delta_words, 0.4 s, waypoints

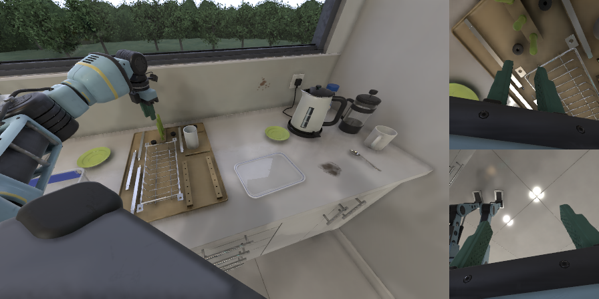R 455 245 -24, 0 100 0, 97 0 -26, 90. L -327 339 581, -6 100 4, 85 7 -52, 30. Base. Head 26 43. Camera 1352, 0 68 73, 100 0 0

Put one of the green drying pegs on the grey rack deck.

R right 0 L right 11 up 3 away 6 tipnear 2 tipright 4
